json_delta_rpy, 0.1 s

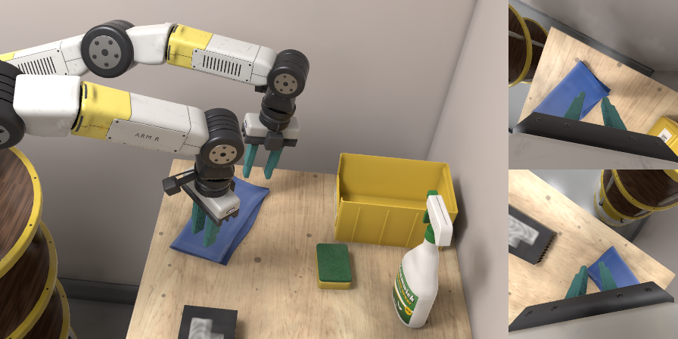R 667 -68 1005, -11 7 -99, -71 69 12, 26. L 754 148 979, -17 -3 -98, 95 25 -18, 38. Camera 782 -890 1951, -2 73 -68, 99 8 5

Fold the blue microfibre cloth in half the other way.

{"right": {"position": {"x": -10.7, "y": -8.5, "z": 8.5}, "rotation": {"roll": -0.6, "pitch": -0.4, "yaw": -3.6}}, "left": {"position": {"x": -2.2, "y": 2.3, "z": 0.4}, "rotation": {"roll": 0.1, "pitch": -0.2, "yaw": 4.2}}}
